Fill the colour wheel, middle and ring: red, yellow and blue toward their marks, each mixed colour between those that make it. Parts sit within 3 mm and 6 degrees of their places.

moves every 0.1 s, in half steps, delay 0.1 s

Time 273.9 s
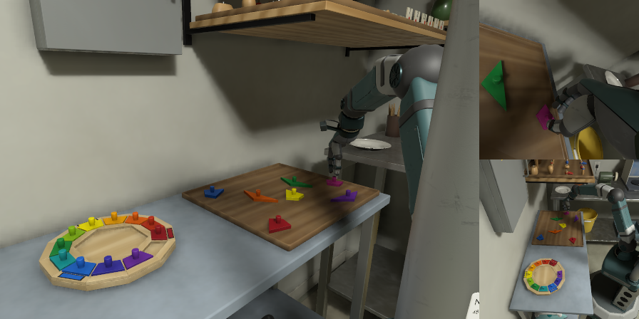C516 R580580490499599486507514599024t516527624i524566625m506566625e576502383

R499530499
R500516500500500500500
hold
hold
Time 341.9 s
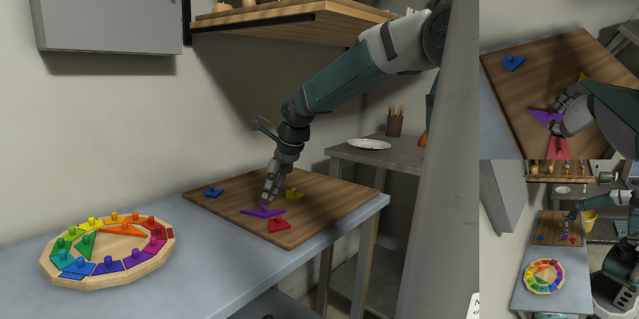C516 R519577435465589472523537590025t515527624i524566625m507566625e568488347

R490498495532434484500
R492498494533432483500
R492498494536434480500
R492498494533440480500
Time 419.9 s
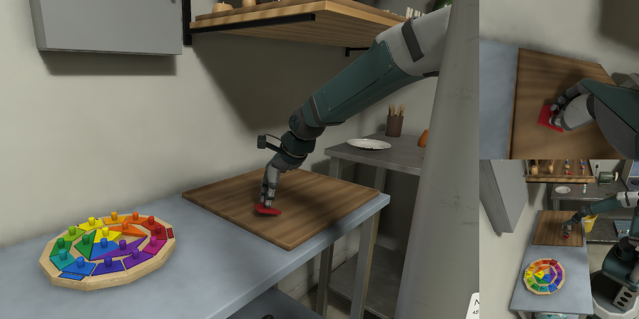C516 R519580431478596484492515599005t515537625i524558626m506554625e571487339

R499518499
R494516497500498500500
R492512497
R494510497500498500500
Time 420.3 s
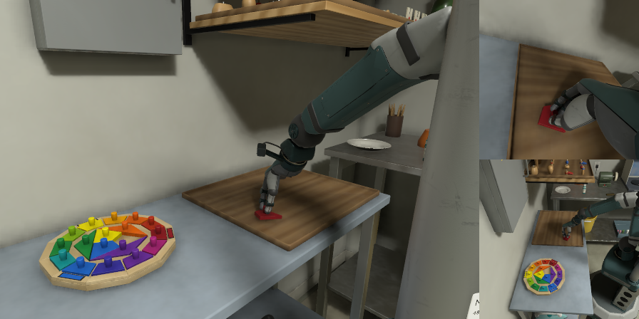C516 R518584430478596484491514599005t515536625i524558626m506553625e570488341

R496508498
R497508497
hold
hold
R497502497t501503499i500498500m500501501
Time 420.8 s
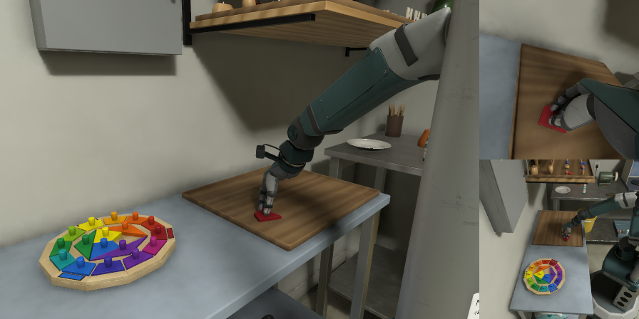C516 R518584430478596484490514599005t515536625i524557625m506553624e570488341

R497498497t500499500i500499500m500499500
R499496499t500498500i500502500m500502500
R499492499t500496500i500504500m500504500
R500482500t500491499i501511499m500513500
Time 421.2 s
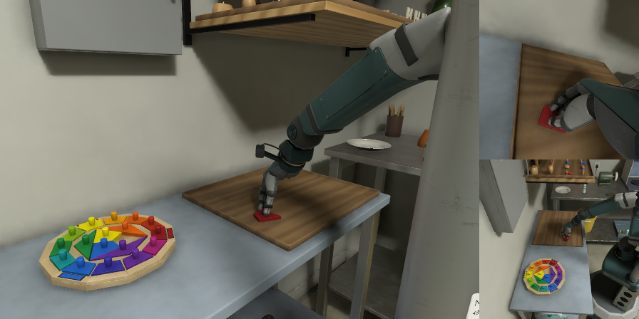C516 R518584430479596484490515598008t514534625i524559626m506554624e570488341

R499474499501496499500i500508500
R497472497507484493500t501496500i499504500m500508501
R496476496513470488500i499500500
R494484497519456482500
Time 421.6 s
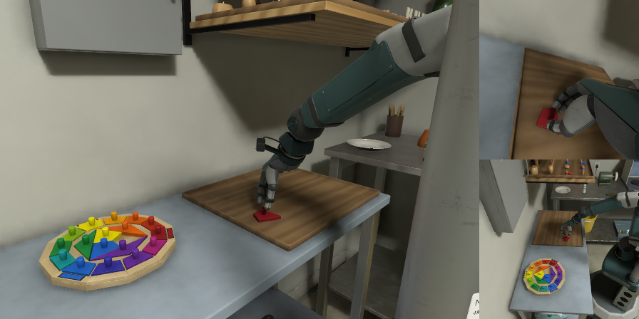C516 R518578430484598486480510598025t515526625i524567625m506566625e572487338

R493492496523450478500t500501500
R495498494520458481500
R497500494515470486500
R497500497
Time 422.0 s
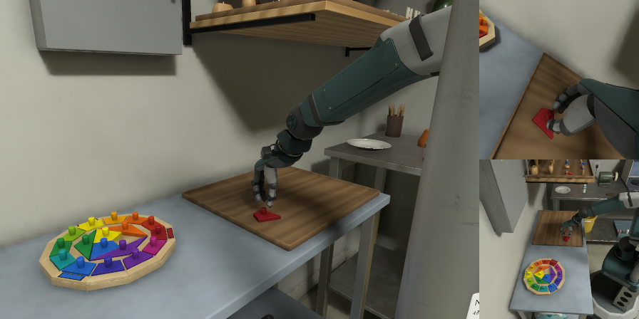C516 R517577429499600497456502590024t515527625i524566625m506566625e572487336

hold
R497498500500500500500
R500500500
R500502500
R500518500
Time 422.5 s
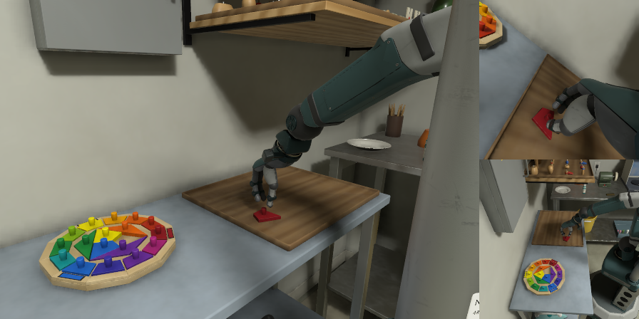C516 R517577429501600499452501588024t515527625i524566625m506566625e573487336

R501530501
R501534501
R501526499
hold
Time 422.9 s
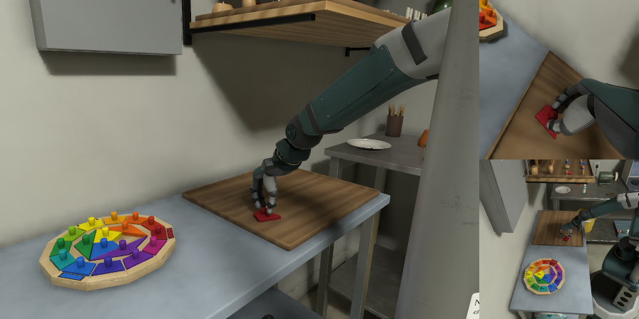C516 R517583429501600499452502588024t515527625i524566625m506566625e571487339

R500504500
hold
Rt500506500i500496500m500495500
hold
Rt500506500i500495500m500495500
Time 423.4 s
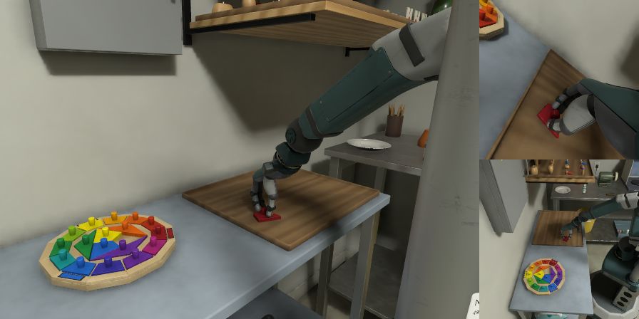C516 R517584429501600499452501588017t515531625i524563625m506562625e571487339

Rt500506499i500495500m500495500
Rt500506500i500495500m500495500
Rt500505500i500495500m500495500
Rt500499500i500499500m500495500
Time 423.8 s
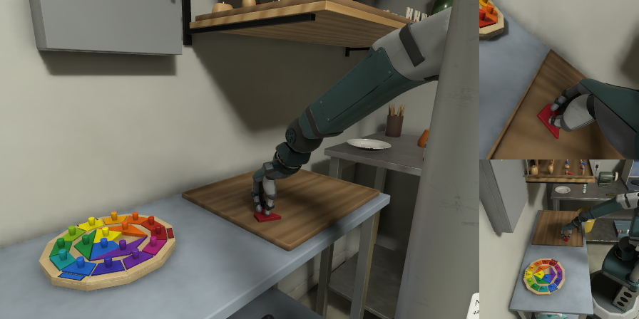C516 R517584429501600499452501588007t515536625i524559626m506557626e571487339

Rt500503498i500498499m500499499
Rt500506498i499498499m500499499
hold
hold
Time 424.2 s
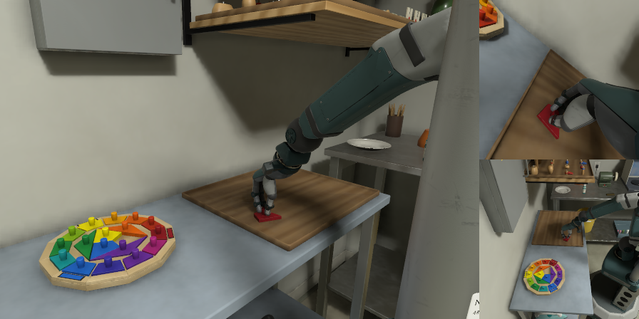C516 R517584429501600499452501588006t515537624i524558625m506556626e571487339

Rm500498499
Ri500497499
hold
R500496500
R500488500
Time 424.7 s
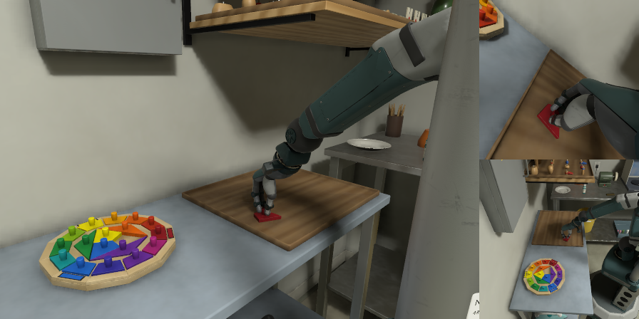C516 R517584429501600499452501588006t515537624i524558625m506556625e571487339

R501476499
R503464500
R501458501
R501458501
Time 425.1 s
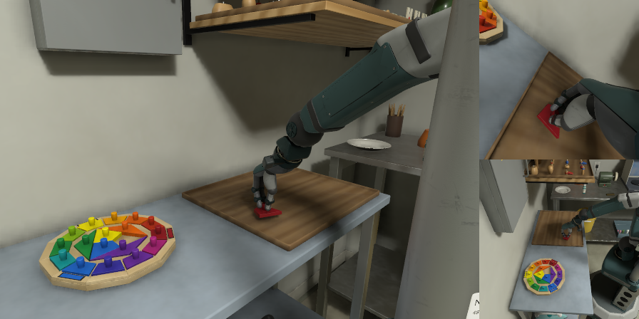C516 R518580429501600499452501588006t515537624i524558625m506556625e572487337

R500468503
R501486501
hold
hold
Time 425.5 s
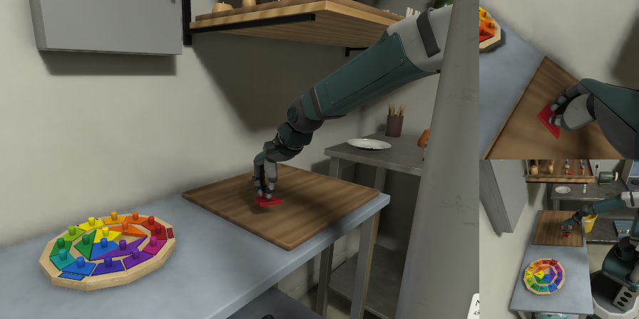C516 R518573429501600499452501588005t515537624i524558625m506556625e573487334

hold
R496496498
R487492495500498500500
R462490483499492501500
R433494472499484501500t501504499
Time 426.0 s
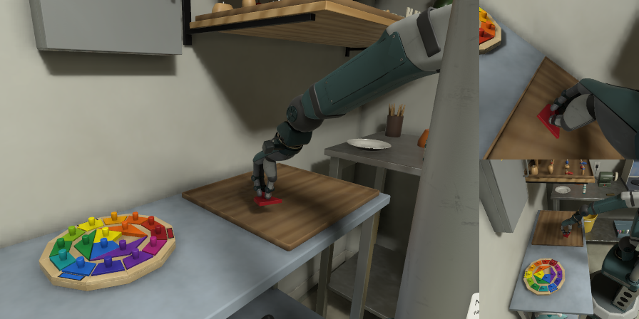C516 R516572429501600499451501587005t515537624i524558625m506556625e573487335

R402496457498478504500
R379498446498474504500
R362500440497472506500
R352502438497474506500
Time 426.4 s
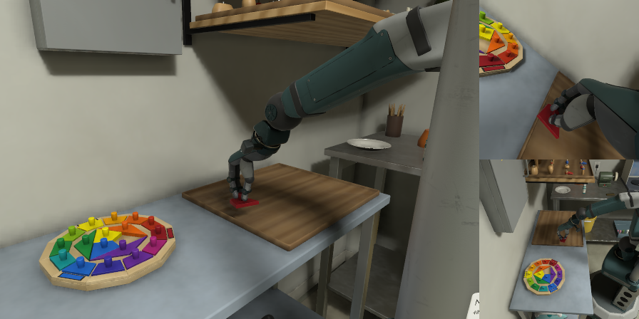C516 R499572422499600498440501580006t515537625i524558625m506556625e571487337

R348504440496476507500
R349506438496476507500
R352500433496478507500
R358496427496480507500
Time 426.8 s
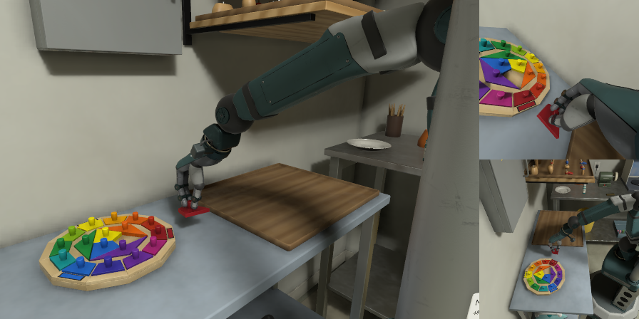C516 R467572409497600495425501566006t515537625i524558625m506556625e557490347

R379502435497484506500
R404516450498488504500
R436522467498492504500
R464522479
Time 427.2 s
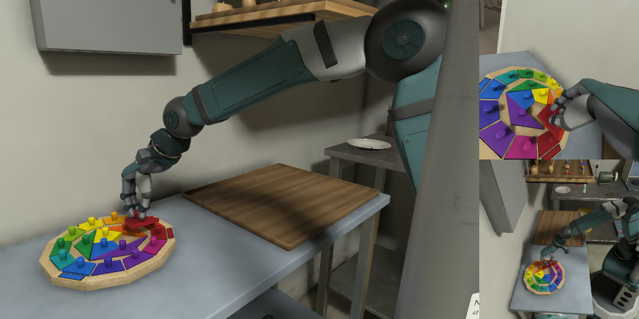C516 R446573399495600492419501559006t515537625i524558625m506556625e548492349

R486516488
R497512494
hold
hold
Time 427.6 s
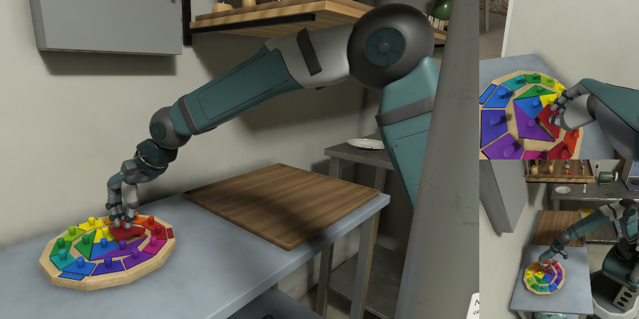C516 R442577396494599492418500557006t515537625i524558625m506556625e544494350

R501500499500500500500
hold
R500500500501500501500
R504506499508498512500
R509512497513496520500
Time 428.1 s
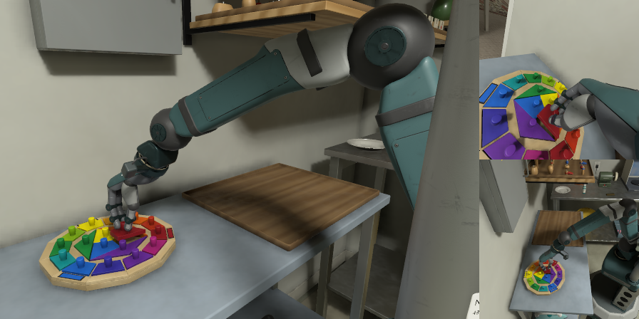C516 R442577396493599492418499557006t515537625i524558625m506556625e545493349

R510514496511498517500
R506510500
R503508503
R504502504
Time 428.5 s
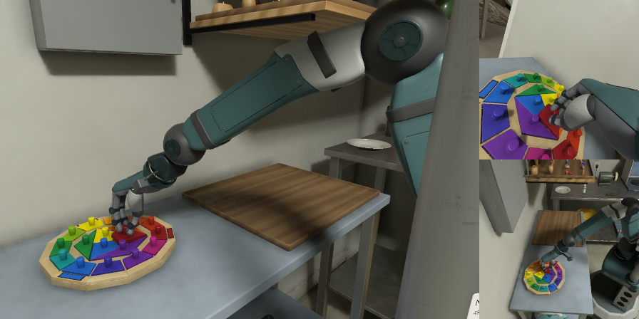C516 R443580396484599498418487556006t515537625i524558625m506556625e547492348

R506500503500500500500
R507500502
R504504502497500494500
R501506501493500490500
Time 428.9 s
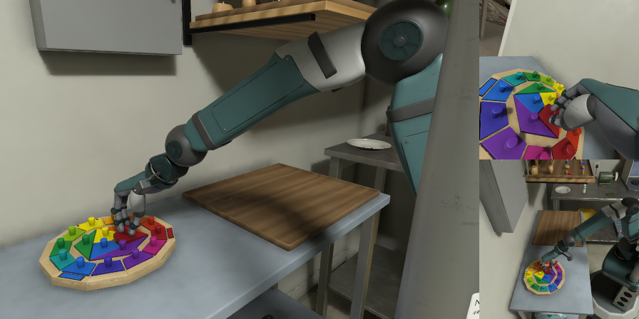C516 R444580397484599498418488556005t516537624i524559625m506556625e548492348

R497508503493500487500
R494504503493500487500
R490502501495500488500
R489502500496498493500
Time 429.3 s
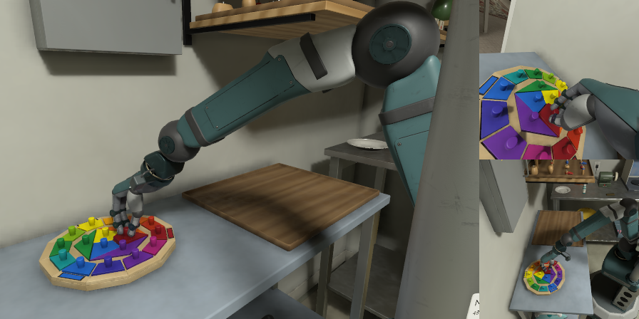C516 R443581397492599494417496556005t516538624i525560626m506556625e545493350

hold
R500500500500500500500t501503499
R503504500i498496499
R504506502
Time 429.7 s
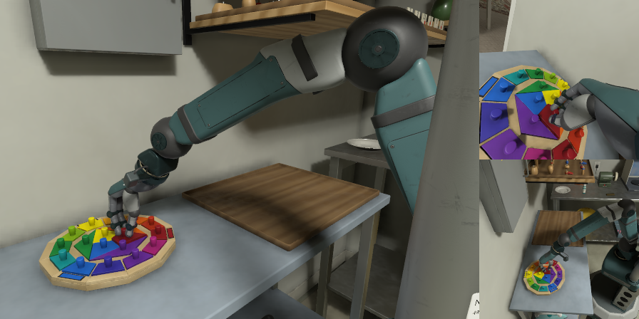C516 R442581397495600493417500556005t516538624i525559626m506555625e543494351

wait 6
R501500501
Rt500504499i500496499m500501500
hold
hold
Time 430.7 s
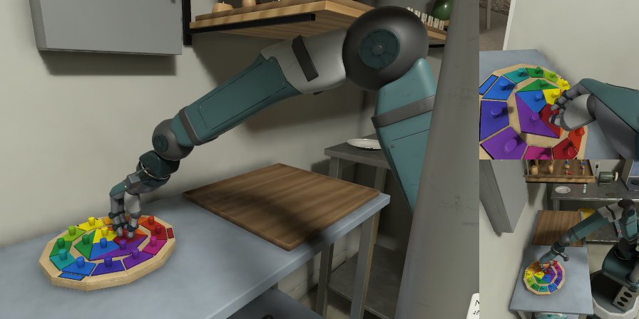C516 R443582397495600493417500556005t516537624i524559626m506556625e543494351

Rt500502499i499498499
Rt500499500i499500500m500499500
Rt500498500i499502500m500502500
R501494501t500496500i500504500m500504500
R503476500t500493500i500506499m500508500
R504458502t500498500i500501500m500503500
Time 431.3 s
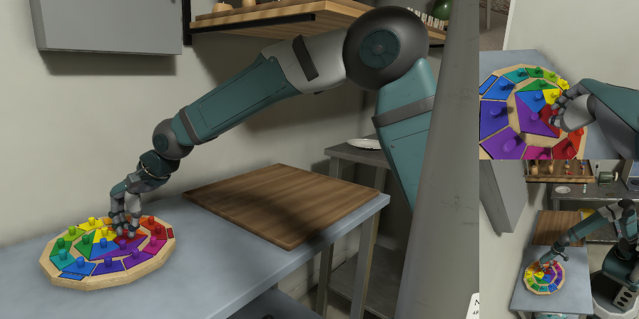C516 R443580397495600493417500556014t516533624i524563626m506560625e544494350

R504446507500502500500t500494500i500504500m500506500
R502446511i500502500
R500464508500502500500
hold
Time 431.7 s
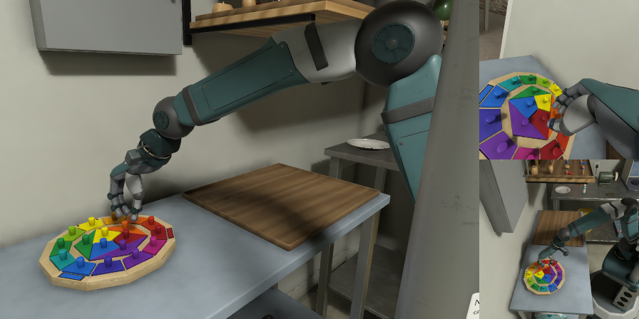C516 R443570399494600493418499557023t515528624i524566625m506566625e547493349

hold
hold
R506480503
R511462506500500497500t500495500i500504500m500505501
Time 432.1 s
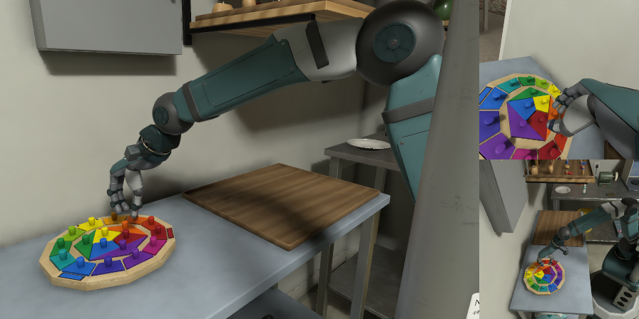C516 R443569399495600493418500557024t515527624i524566625m506566625e547493349

R527448511502498493500
R542452516503496492500t500495500i500505500m500505500
R555468517503494489500t500485500i500515500m500515500
R560486518503494486500t500495500i500505500m500505500
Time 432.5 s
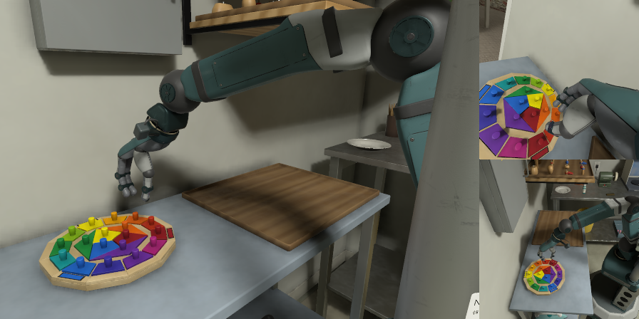C516 R450561401499600495417502556035t515522624i524572625m506572625e551491348

R548498516503496489500t500487500i500513500m500513500
R529500511502498493500t500479500i500520500m500520500
R514500506t500476499i500524499m500527499
Rt500481498m500519499
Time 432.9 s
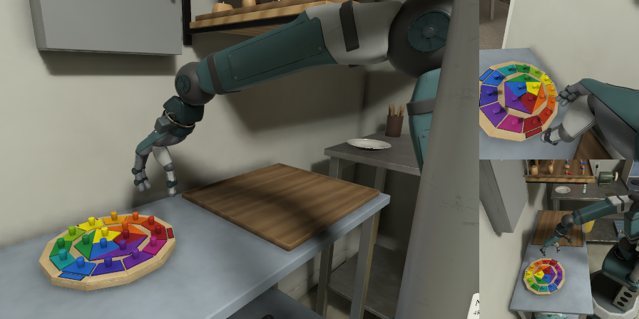C516 R458560404506600496416507554085t515497625i524597626m506597626e555490347

Ri500507499
Ri500504499
hold
hold
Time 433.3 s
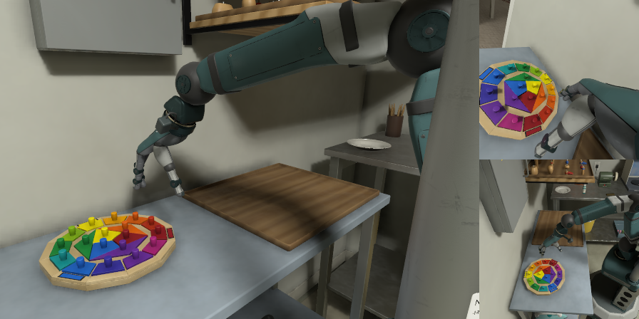C516 R458560404506600496416507554096t515488623i524604625m506606625e555490347

hold
hold
hold
hold
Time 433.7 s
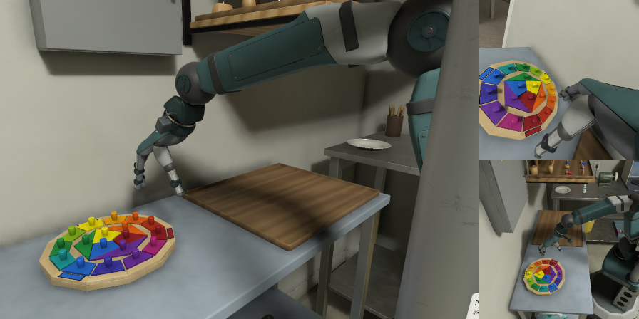C516 R458560404506600496416507554096t515488623i524603625m506606625e555490347

hold
hold
hold
hold
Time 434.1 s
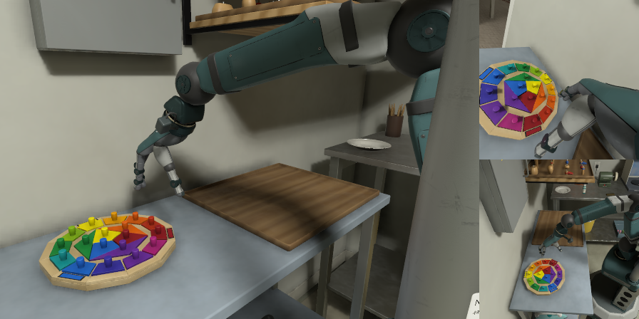C516 R458560404506600496416507554096t515488623i524603625m506606625e555490347

done
